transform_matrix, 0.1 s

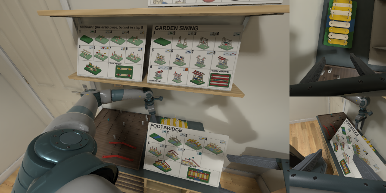R 392 -60 344, -1 71 -71, 100 1 0, 113. L 609 390 100, 19 -17 -97, -71 -71 -1, 90. Base. Head 42 36. Camera 120 60 743, 60 54 -59, 67 -74 0
right matrix: -0.003 1.000 -0.008 0.392 0.707 0.008 0.707 -0.060 0.707 -0.004 -0.707 0.344; gripper: 0.113
left matrix: 0.682 -0.707 0.189 0.609 -0.686 -0.707 -0.171 0.390 0.254 -0.013 -0.967 0.100; gripper: 0.090
base: 0.000 0.000 0.000
head: 0.732 0.629

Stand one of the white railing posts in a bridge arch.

right matrix: -0.003 1.000 -0.008 0.392 0.708 0.008 0.706 -0.060 0.706 -0.004 -0.708 0.344
left matrix: 0.762 -0.564 0.318 0.586 -0.530 -0.825 -0.195 0.417 0.372 -0.020 -0.928 0.093; gripper: 0.085
